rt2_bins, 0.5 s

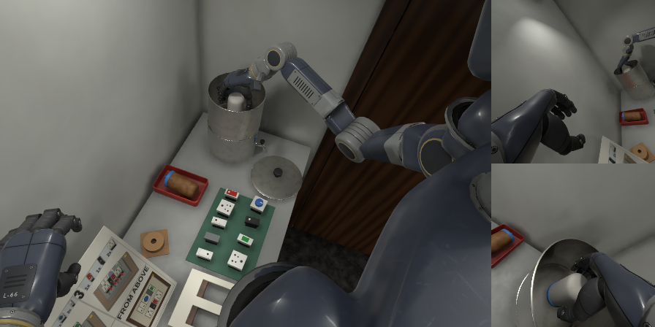R 643 -212 941, -1 0 -100, 89 46 -1, 73, tips 15 2 124, 21 91 126, 4 91 126, -13 91 122, -28 93 108. L 355 342 1184, 44 -25 -86, -74 43 -51, 43, tips 15 -18 124, 21 -76 125, 4 -76 125, -13 -77 122, -27 -79 110. Base. Camera 100 284 1638, 40 -43 -81, -64 -76 9

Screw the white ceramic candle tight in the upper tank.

0 127 127 129 127 128 198 60 128 128 128 128 128 128 128 128 128 128 128 128 128 128 128 128 128 128 128 128 128 140 128 128 128 128 128 128 128 128 128 128 128 128 128 128 128 128 128 128
